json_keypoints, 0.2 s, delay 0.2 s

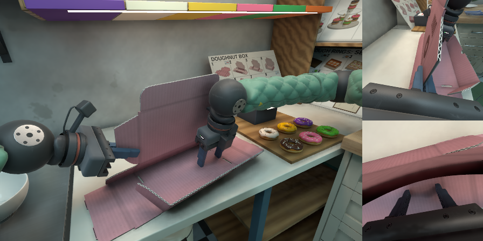R 612 -54 17, 26 2 -96, 6 -100 0, 60. L 645 160 104, 15 -88 -46, -97 -3 -26, 2. Base. Camera 246 259 354, 79 -47 -40, -53 -85 -4
{"right": {"points": [580.6, -56.4, 132.4, 609.9, -14.3, 16.7, 614.7, -94.5, 16.7]}, "left": {"points": [627.2, 265.4, 159.4, 634.2, 159.9, 101.6, 655.9, 160.6, 107.3]}, "base": [0.0, 0.0, 0.000]}

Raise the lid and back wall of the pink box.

{"right": {"points": [582.3, -56.7, 116.5, 611.8, -15.6, 0.6, 614.8, -95.9, 0.7]}, "left": {"points": [630.7, 265.1, 145.6, 631.5, 159.7, 87.4, 651.3, 160.1, 90.3]}, "base": [0.1, 0.0, 0.000]}
